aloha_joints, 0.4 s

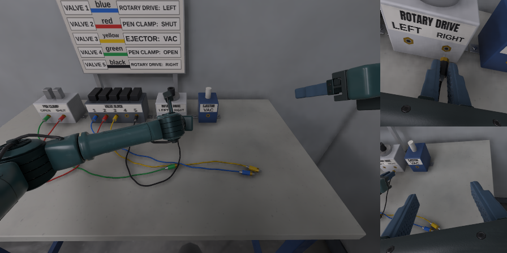R joints 86 82 -58 133 -105 66 40, 453 -271 1117, 79 22 -57, 27 -96 1, 75. L joints 71 20 -84 87 -164 69 78, 645 45 897, 85 -2 -53, -2 -100 0, 12. Torso joints 343. Base. Head 0 38. Camera 116 0 1284, 79 0 -62, 0 -100 0
[1.232, 0.347, -1.461, 1.523, -2.862, 1.196, 1.357, 0.11, 1.496, 1.430, -1.012, 2.326, -1.838, 1.157, 0.697, 0.68, 0.343, 0.000, 0.000, 0.000, 0.000, 0.665]

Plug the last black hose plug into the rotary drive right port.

[1.287, 0.334, -1.526, 1.475, -2.821, 1.154, 1.392, 0.00, 1.497, 1.430, -1.011, 2.325, -1.837, 1.157, 0.697, 0.68, 0.343, 0.000, 0.000, 0.000, 0.000, 0.665]
